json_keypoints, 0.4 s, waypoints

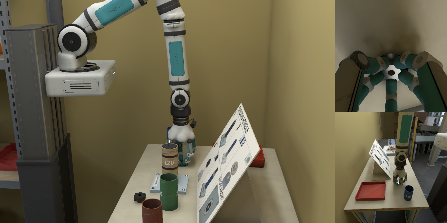R 430 -37 18, 0 0 -100, 6 -100 0, 21, tips 0 -18 145, 18 -5 145, 11 15 145, -11 16 145, -18 -6 145. Camera 393 -1379 619, -1 96 -29, 100 0 -2
{"arm": {"points": [430.0, -36.8, 137.5, 429.1, -16.6, 17.5, 431.8, -57.5, 17.6], "thumb": [0.0, -17.7, 145.3], "index": [18.2, -5.3, 145.5], "middle": [10.8, 15.2, 145.1], "ring": [-11.1, 15.6, 145.2], "little": [-18.0, -5.5, 145.4]}}

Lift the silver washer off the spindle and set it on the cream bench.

{"arm": {"points": [430.0, -37.6, 137.1, 428.9, -15.8, 17.0, 431.8, -60.1, 17.1], "thumb": [0.0, -18.7, 145.3], "index": [19.2, -5.3, 145.5], "middle": [12.1, 16.4, 145.1], "ring": [-12.1, 17.6, 145.6], "little": [-19.9, -6.4, 145.6]}}
